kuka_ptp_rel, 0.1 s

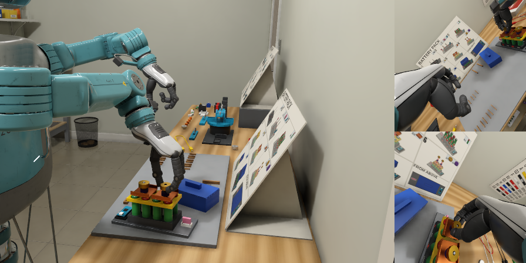R joints 101 18 -97 100 57 -97 111, 531 -69 113, -1 0 -100, 88 -47 -1, 16, tips 16 30 124, 24 60 125, 7 62 126. L joints 124 75 -103 133 76 -68 48, 437 266 198, -1 1 -100, -97 25 1, 12, tips 18 -28 107, 18 -66 108, 6 -44 74. Torso joints 280. Camera 700 -760 442, -14 95 -28, 99 15 2

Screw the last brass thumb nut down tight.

R: PTP_REL {A1 1.48, A2 -3.28, A3 -2.22, A4 -5.35, A5 5.46, A6 -1.61, A7 7.62}
R: GRIP(1.3)
R: SET_thumb({thumb_x -1.3, thumb_y -2.3, thumb_z 1.1})
R: SET_index({index_x 0.1, index_y 1.4, index_z 0.8})
R: SET_middle({middle_x -0.4, middle_y 2.6, middle_z 1.2})
L: PTP_REL {A1 -0.11, A2 -0.03, A3 -0.08, A4 0.07, A5 -0.17, A6 0.07, A7 0.13}
SET_torso({t1 0.9})
